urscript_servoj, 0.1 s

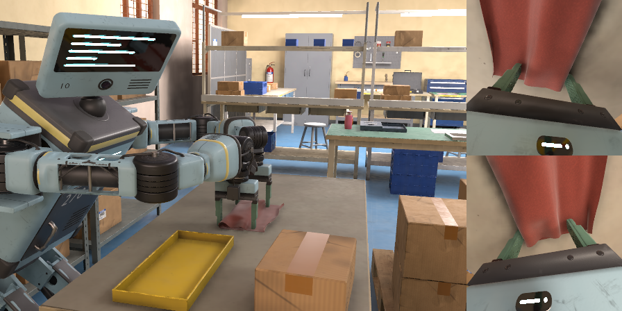R joints 123 -5 -85 70 86 -93 -15, 523 97 13, 1 1 -100, 100 0 1, 86. L joints 123 57 -85 105 89 -92 -43, 522 306 13, 1 0 -100, -100 1 -1, 87. Torso joints 278. Base. Camera 829 -1128 449, -25 95 -19, 97 25 1
servoj([2.1392, -0.0884, -1.4850, 1.2256, 1.4974, -1.6305, -0.2610]) # right
rq_move(56) # right
servoj([2.1384, 0.9906, -1.4917, 1.8289, 1.5501, -1.6138, -0.7441]) # left
rq_move(53) # left
set_torso([0.278])
set_base([0.000, 0.000, 0.0000])

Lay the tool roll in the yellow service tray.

servoj([2.1355, -0.0921, -1.4847, 1.2188, 1.5052, -1.6368, -0.2638]) # right
rq_move(117) # right
servoj([2.1347, 0.9919, -1.4918, 1.8275, 1.5584, -1.6158, -0.7464]) # left
rq_move(116) # left
set_base([0.000, 0.000, 0.0001])
